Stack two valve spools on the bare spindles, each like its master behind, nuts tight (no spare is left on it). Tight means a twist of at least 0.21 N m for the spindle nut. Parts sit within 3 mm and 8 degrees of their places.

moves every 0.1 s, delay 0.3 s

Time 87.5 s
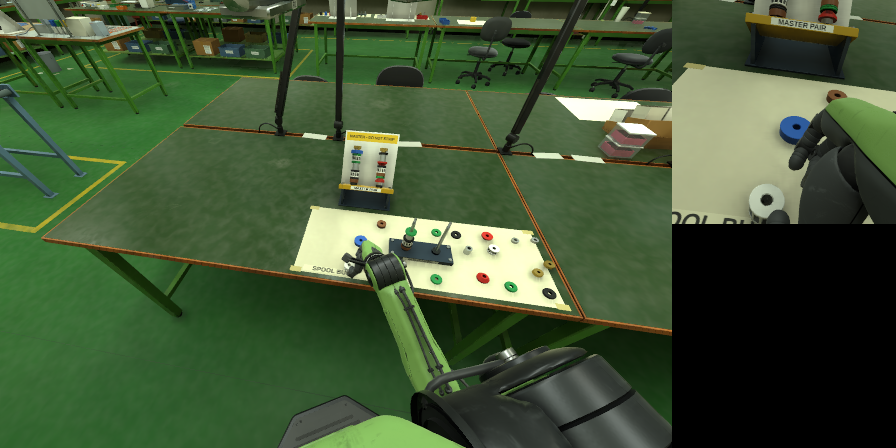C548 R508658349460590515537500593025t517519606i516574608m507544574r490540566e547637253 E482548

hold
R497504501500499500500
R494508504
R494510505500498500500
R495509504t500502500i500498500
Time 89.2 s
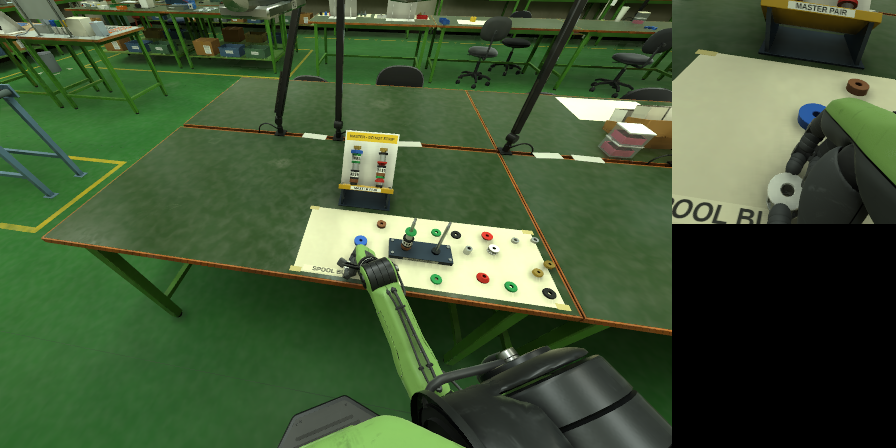C548 R504664351459590514534501594016t517525606i517567608m507544571r490541563e543638253 E482548

R529461507500512500500m500500497r500501497
R535462508500515500500
R538463509500517500500t500509496m500500497r500501497
R539463509500518500500
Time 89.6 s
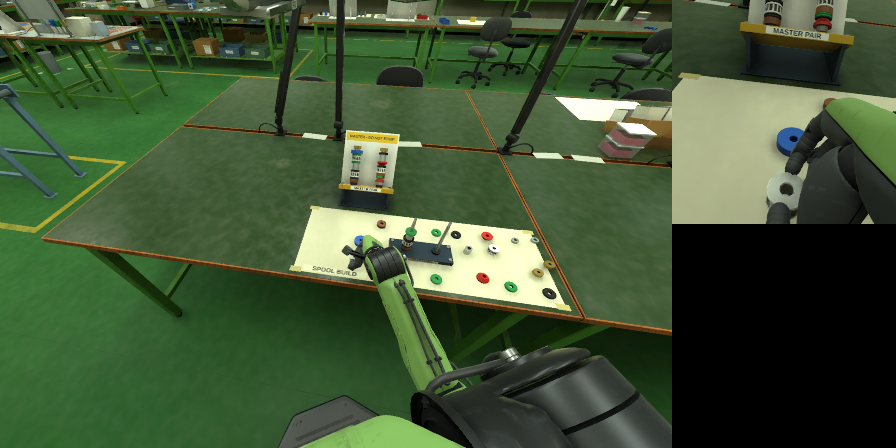C548 R510652352460590518541500591016t518525607i518567608m507544568r490541560e547637257 E482548

R538465508500519499500m500500497r500501498
R536467507500519500500
R534470506500519500500
R534474506499519500500m500501499r500501499
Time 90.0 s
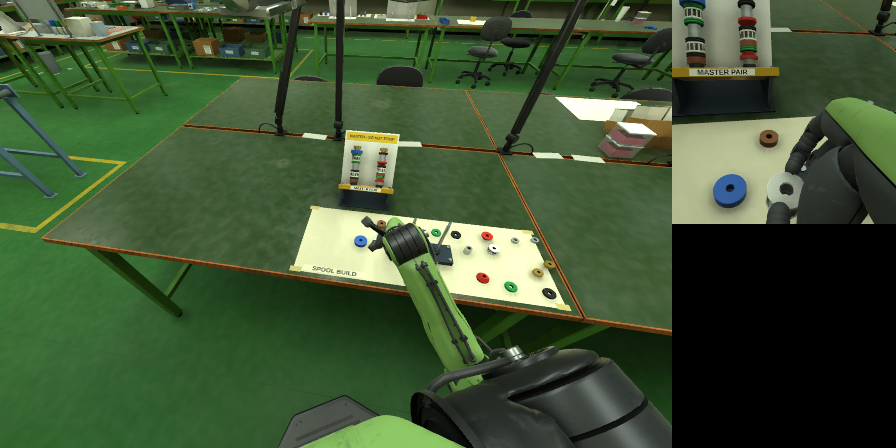C548 R527636356466590528564500577016t518525607i518567608m507544565r490542557e559632267 E482548

R534480506499519499500
R534487506500518499500
R531494505500516499500
R525499504500512500500
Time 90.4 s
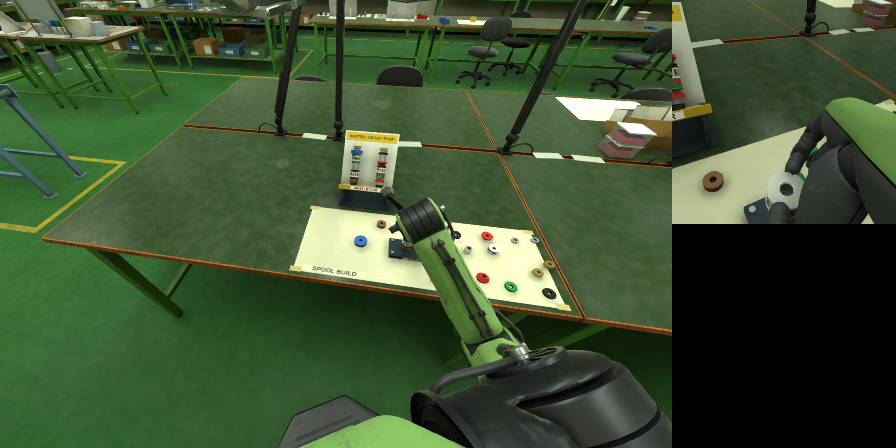C548 R543623360476590537585501553016t518525607i518567608m507545563r490543556e570623280 E482548

R514500503500507500500
hold
hold
R501500499500500499500
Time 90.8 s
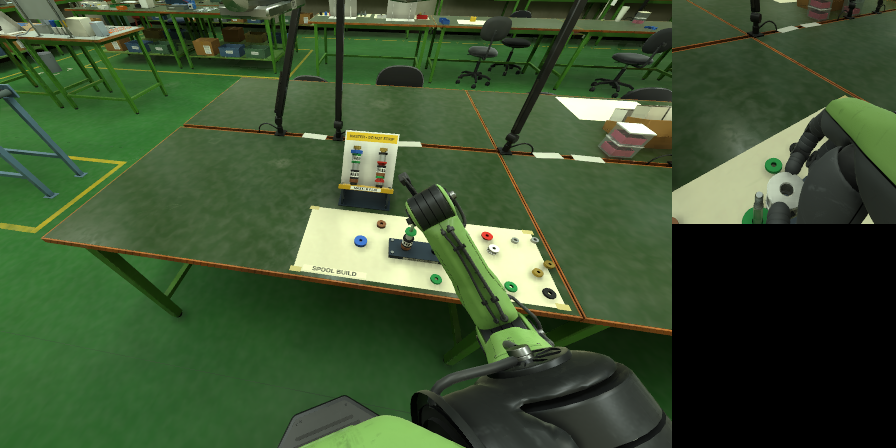C548 R554622362484590541593501536016t518525607i518567608m507545563r490543556e575619282 E482548

R501500500
R497502507500497500500
R493505515500494500500
R493507515500494500500
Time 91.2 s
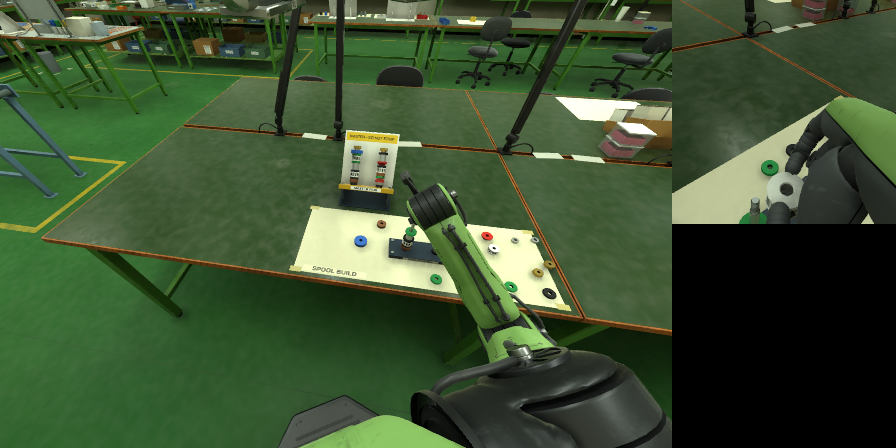C548 R554621362484590541593500536016t518525607i518567608m507545563r490543556e575619282 E482548

R495507510500496500500
R498507505
R499509502501499500500
R500512500501498500500
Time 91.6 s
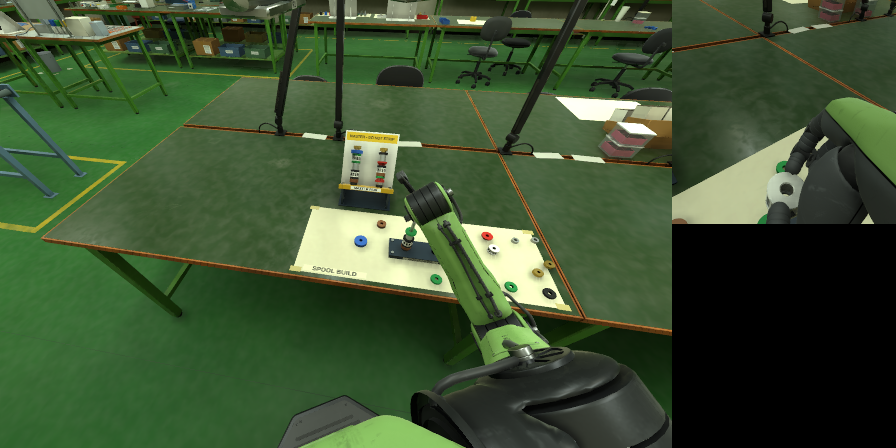C548 R552624367482590539590500543016t518525607i518567608m507545563r490543556e573619283 E482548

R500514500500498500500
R500516500500497500500
R500518499500497500500
R500519499500497500500
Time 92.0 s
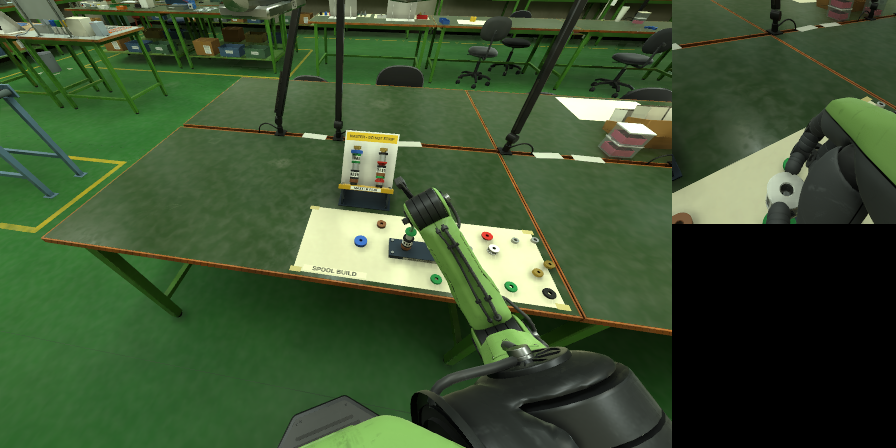C548 R552629368480590539589500545016t518525607i518567608m507545563r490543556e573621281 E482548

R500517499500497500500t499508497i501491497
R500512499t499503499i500496499
R500506500t500499500i500501500
R500502500500500500500t500498500i500502500
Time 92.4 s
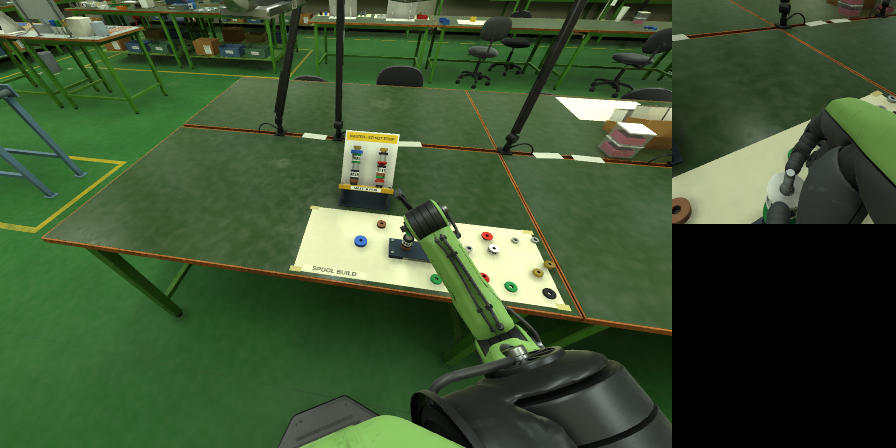C548 R552637367478590538587500550016t518525607i518567608m507545563r490543556e574622276 E482548

Rt500496500i500503500
Rt500495500i500504500
Rt499496500i499506500m500499504r500498504
Ri499504499m500499506r500497506
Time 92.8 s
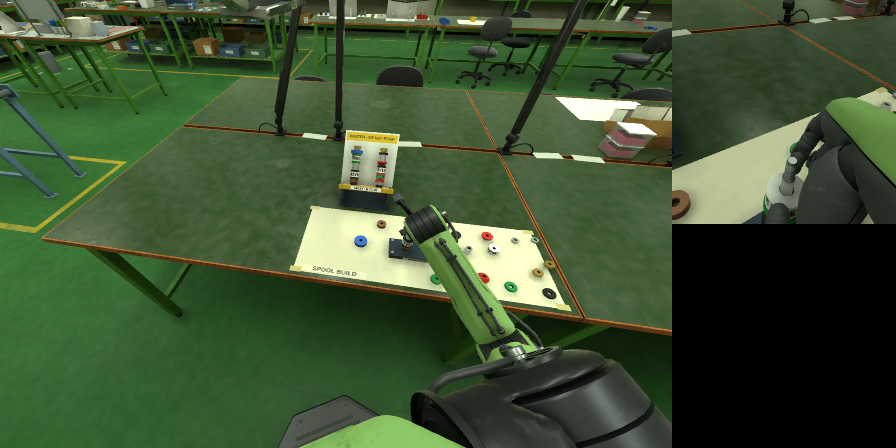C548 R552638367478590538587500550018t518524607i518569608m507545563r490543556e574623275 E482548

Rm500500506r500498507
Rm500500506r500499506
R500499500m500500505r500500504
Rm500499504r500500503
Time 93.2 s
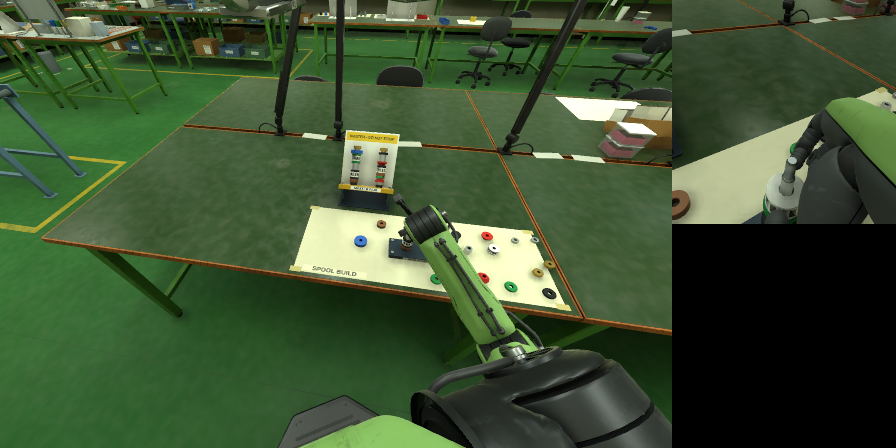C548 R552638367478590538587500550025t517519607i517574608m507544567r490541560e574623275 E482548

hold
hold
R505488492500505500500
R511478486500511500500m499500501
R520476492500515499500
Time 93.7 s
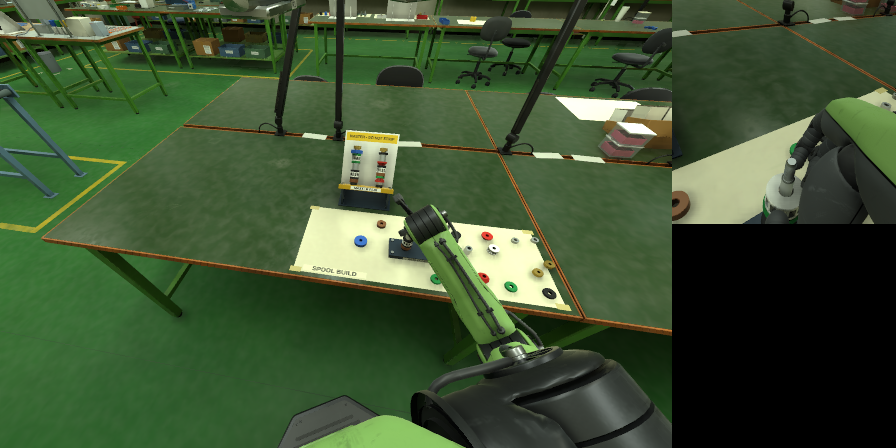C548 R552638367478590538587500550025t517519607i516574607m507543573r490541566e574623275 E482548

R529479503500516498500
R537482516499517498500
R543485524499517498500
R547492525500517499500
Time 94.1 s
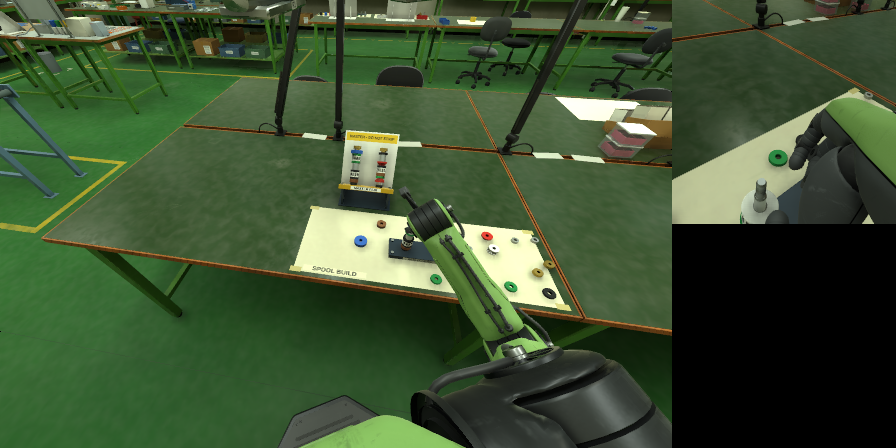C548 R557631364484590540593500538025t517519607i516574607m506543574r490541566e577620278 E482548

R549500523500516499500
R549508519500514500500
R549515516501513500500t500504499i501496500
R548521513501511500500
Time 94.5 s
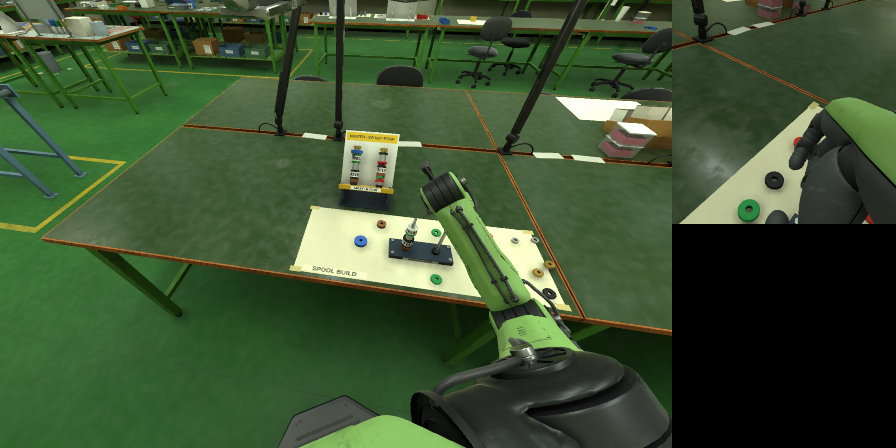C548 R575625373496591542599498513025t517519607i516574607m506543574r490541566e580612287 E482548

R547524511501509500500t500504500
R547525508501508500500t499500500i499500500
R548525505501507499500t500502500i500498500m501500499r500500499
R548527501501506499500t500501500i500499500m501500500r500499500
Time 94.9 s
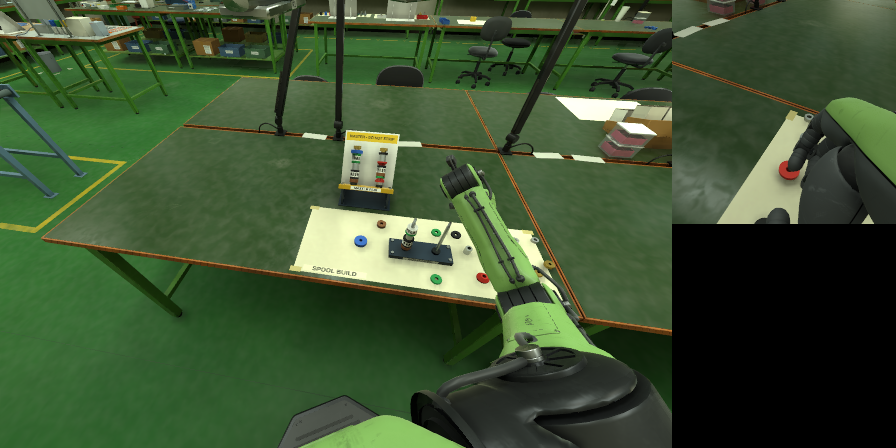C548 R596631381504591542600498493021t517522606i517571607m506543574r490541566e582607291 E482548

R547529497501506500500t500502499i500497499m500500499
R547528493500506500500t500499500i500500501m500500501r500500501
R547527489500505500500t500500501
R546525485501505500500t500500501i500501501
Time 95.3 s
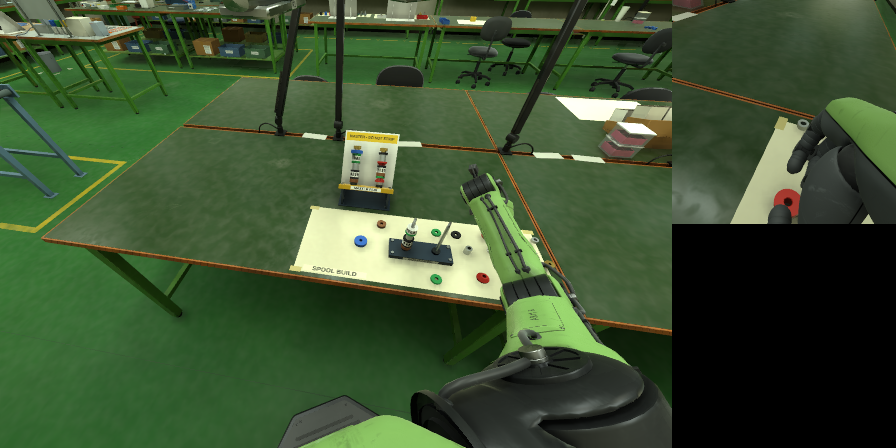C548 R619644384509590542598499481017t517524606i517569607m507543574r490540566e584603294 E482548

R543523483501505500500
R535518483501504500500
R524514485501503500500
R513507491
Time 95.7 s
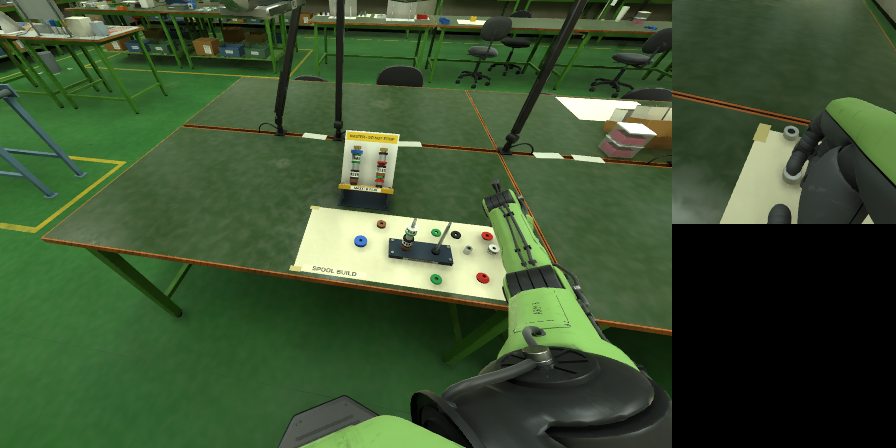C548 R637654380512590541596499474017t517524607i517569608m506543575r490540566e584600296 E482548

Rm500500499
R500500499
hold
hold
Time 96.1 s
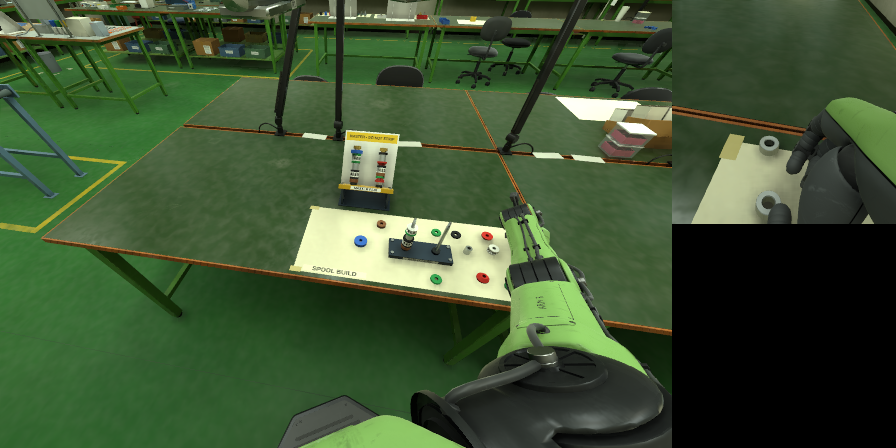C548 R649660374513590542595500469017t517525607i517569608m506543575r490540566e585597298 E482548

hold
hold
R499500500
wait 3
R501492497500505500500
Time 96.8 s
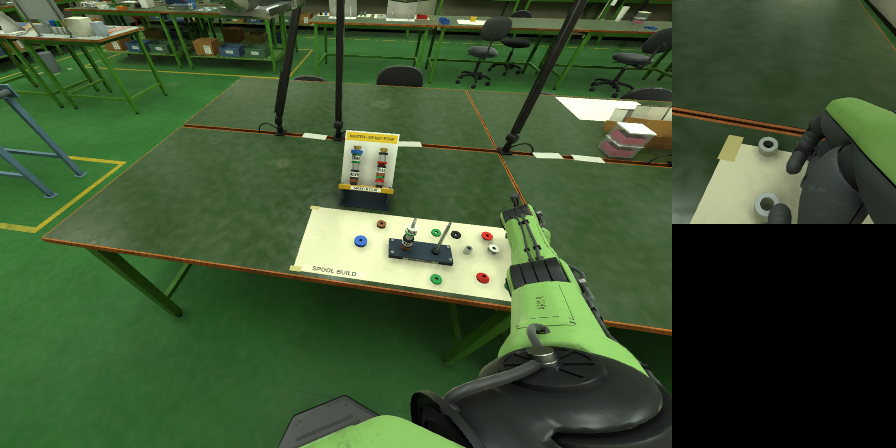C548 R649661374513590542595500469017t517524607i517569608m506543574r490540566e585598298 E482548

R503483493500510500500
R505476490500514500500
R505472488500516500500
R506468487500517500500
R507466486500518500500
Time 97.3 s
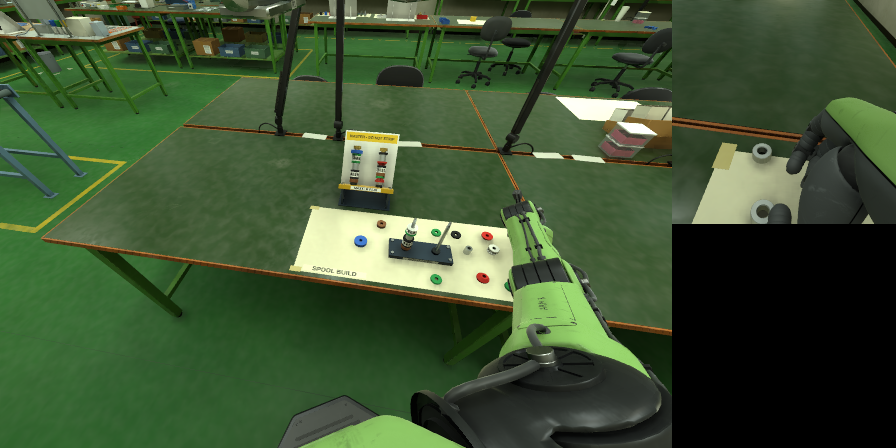C548 R650656372518590540592500460017t517524607i517569608m506543574r490540566e586597297 E482548

R507468485500517501500
R506473484499515500500
R504490488499509500500
R503505493
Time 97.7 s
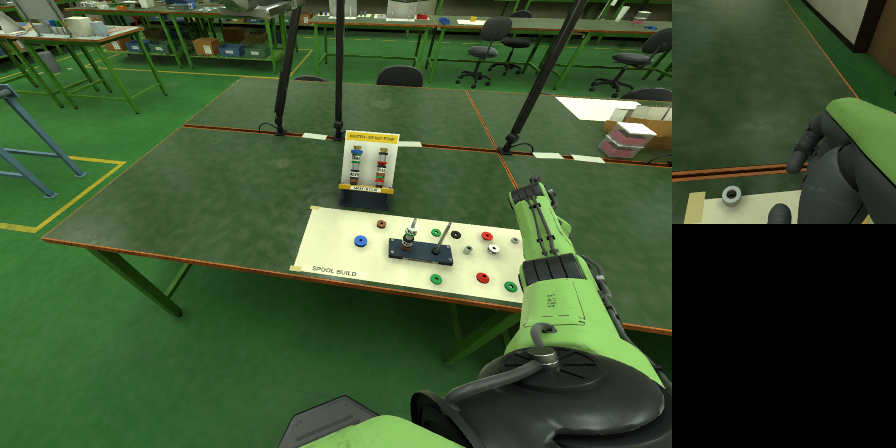C548 R653642366527590535578500437017t517524607i517569608m506543574r490540566e589592298 E482548

R501508497500501500500
hold
hold
R499500500
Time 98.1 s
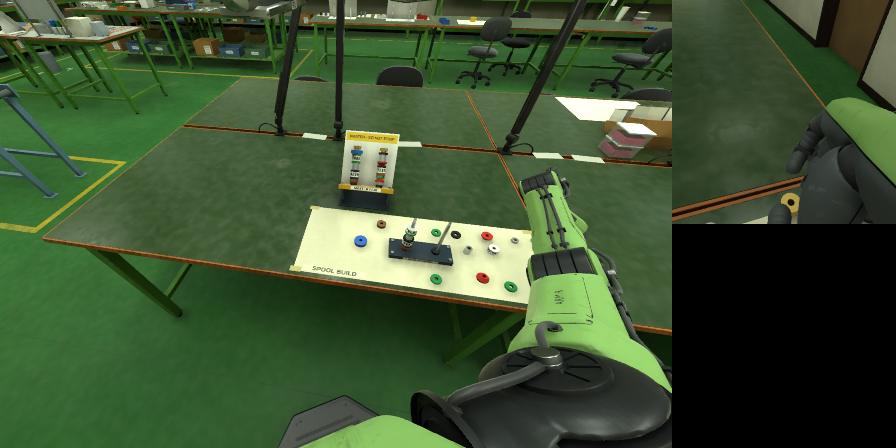C548 R655639362531590531571500429017t517524607i517569608m506543574r490540566e590591298 E482548

hold
hold
B501500495
B506500482
R501500499 B512500464
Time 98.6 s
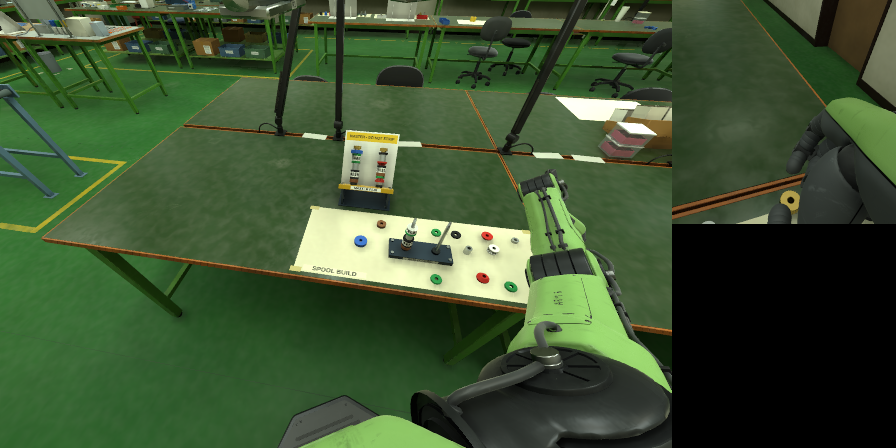C548 R655640362531590531570500429017t517524607i517569608m506543574r490540566e590591298 E482548

R502500500 B516499449
B519499440
R501500499 B520499439
B518499445
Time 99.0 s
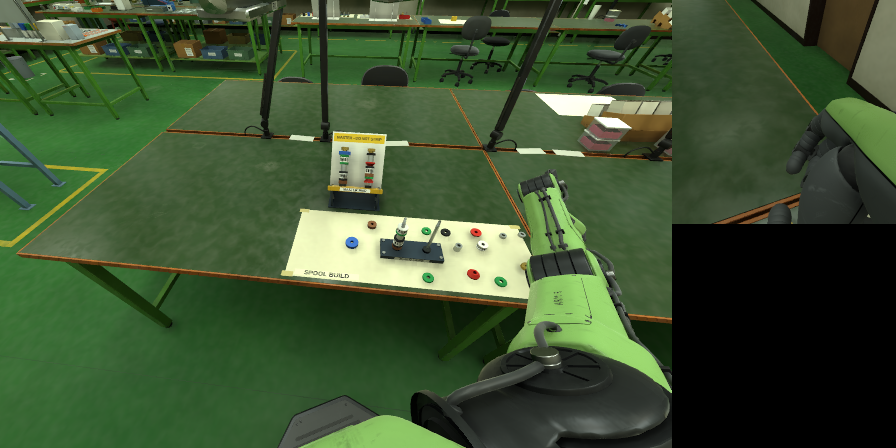C548 R655640361531590531570500429017t517524607i517569608m506543574r490540566e589591299 E482548

B513499458
R499499500 B508500476
R499499500
R498499501
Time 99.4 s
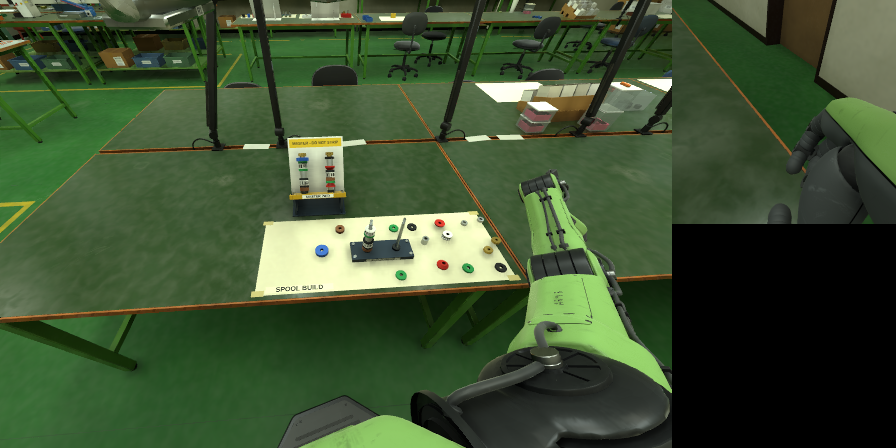C548 R655640361531590530570500429017t517524607i517569608m506543574r490540566e589591298 E482548

hold
hold
hold
hold
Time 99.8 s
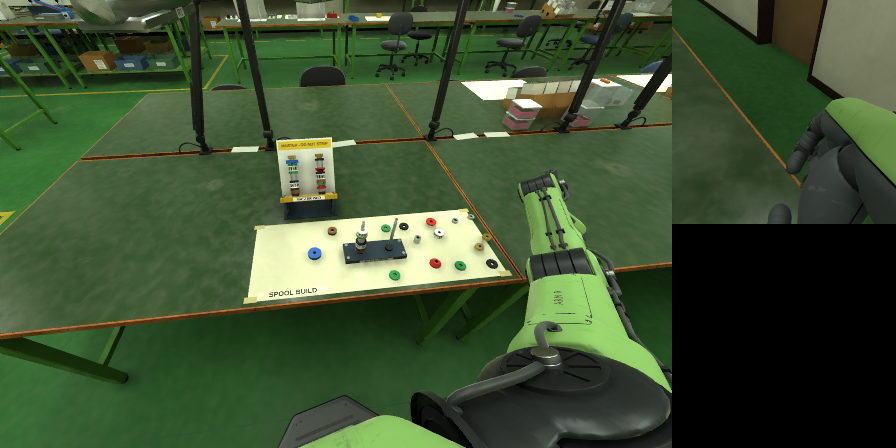C548 R655640362531590531570500429017t517524607i517569608m506543574r490540566e590591298 E482548

hold
R487503509500495500500
R474507518500489500500
R466510523500485500500
R464510524500483500500
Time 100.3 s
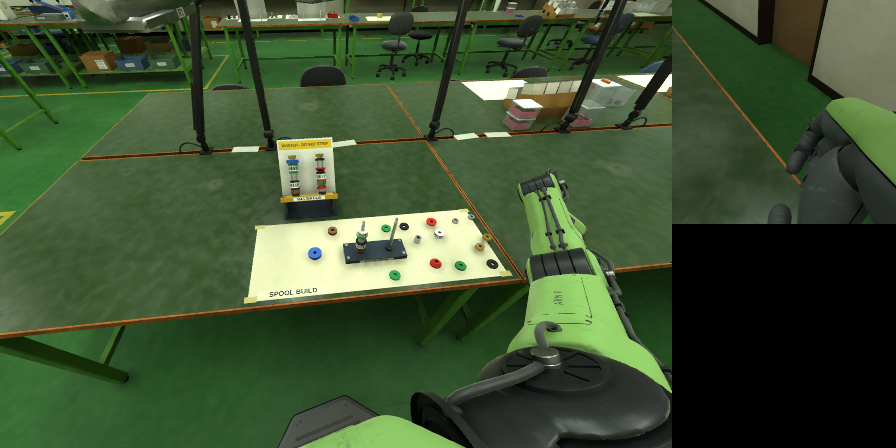C548 R655640362531590531571500429017t517524607i517569608m506543574r490540566e589592298 E482548

R465509524500482500500
R468509523500481500500
R470509523500481500500
R471508523500482500500
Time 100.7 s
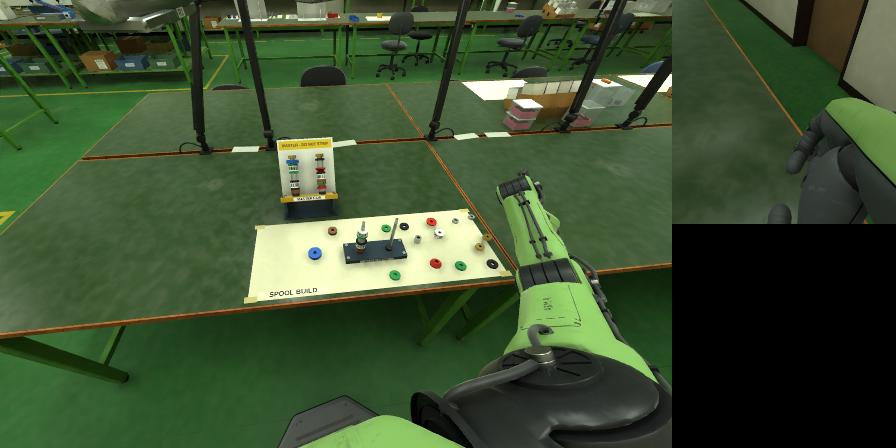C548 R641643371524590536583500445017t517524607i517569608m506543574r490540566e587597296 E482548

R471508522500482500500
R471509522501481500500
R471509523501481500500
R471510523500482500500
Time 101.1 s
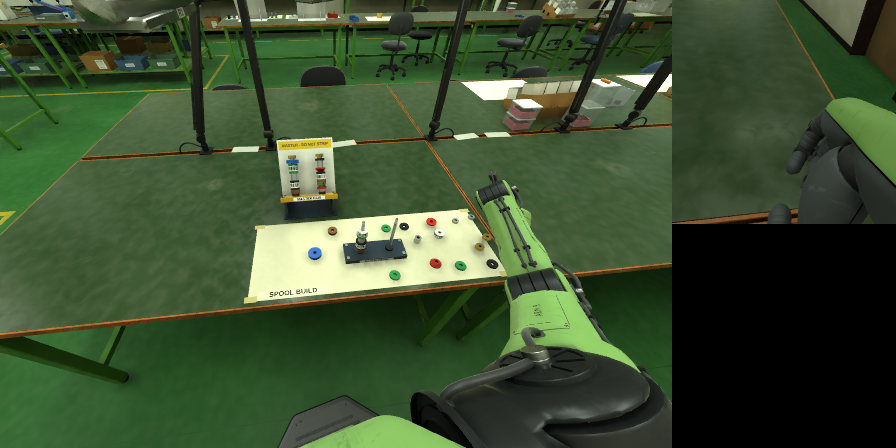C548 R628647381513590541595500470017t517524607i517569608m506543574r490540566e584602295 E482548

R470514523500482500500
R471518520500483500500
R480522514500486500500
R490522508501490500500
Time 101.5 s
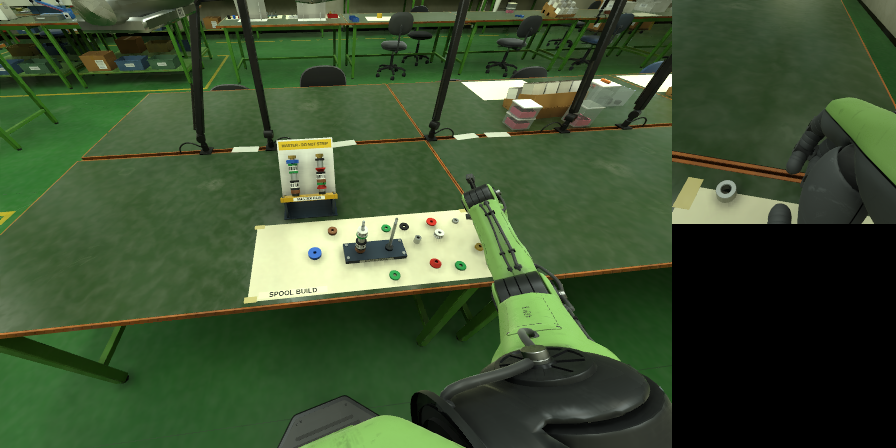C548 R613652392499590543600500502017t517524607i517569608m506543574r490540566e578606296 E482548

R496515503
hold
R499500500500500500500
hold
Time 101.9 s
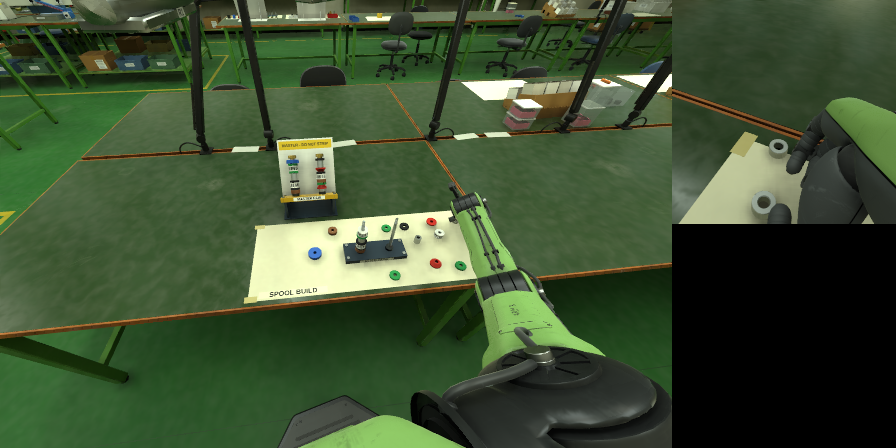C548 R605660397492590543598500519017t517524607i517569608m506543574r490540566e574608297 E482548

R500500501
R500503503500498500500
R499506506500496500500
R499507507500496500500
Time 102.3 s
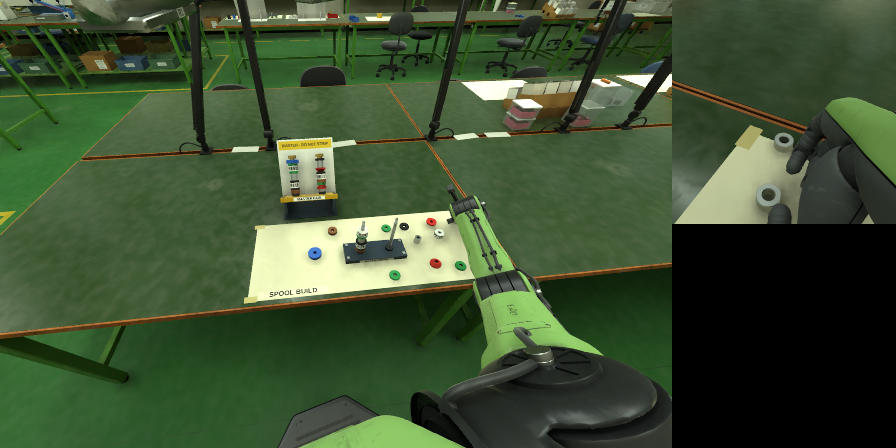C548 R605661397491590543598500521017t517524607i517569608m506543574r490540566e574608298 E482548

R500506505500497500500
R500505504500497500500
R500505503500497500500t501505500i501495500
R500505502
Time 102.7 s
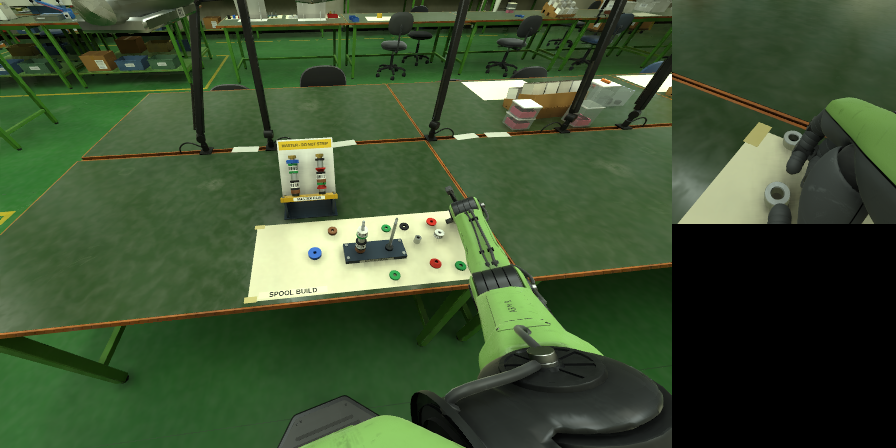C548 R605664399489590542597500525017t517524607i517569608m506543574r490540566e572607300 E482548

R500504501500499500500i501495500
R499502500500499500500i500495500
Rt500501500i500495500
R500500500t500497499i500499499
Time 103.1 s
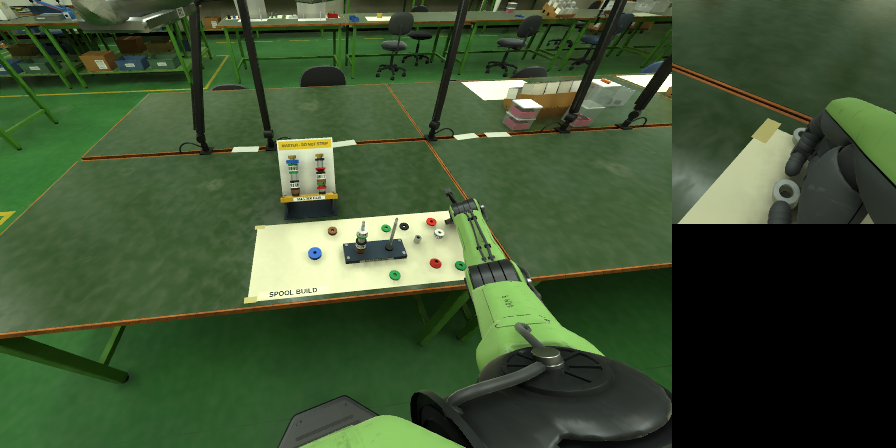C548 R605666401487590542596500529011t517528607i518565608m506543574r490540566e570605303 E482548

Rt500502498i501497498m500500499r500500498
Rt500506496i501494496m500500497r500500497
R500499500t500509496i501493496
R500493499500501500500t500507497m500500497r500500497
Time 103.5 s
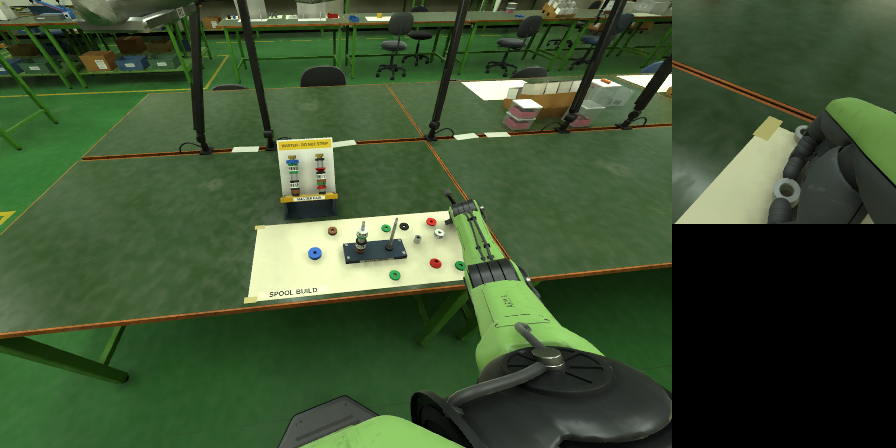C548 R605667401487590542596500529010t518527607i518562608m506543574r490540566e570605303 E482548

R499485498500503500500t501508497i502490496m500500497r500500497
R492478495500504500500m500500497
R483474490500505500500m500500497r500500497
R472474484500504500500m500500497
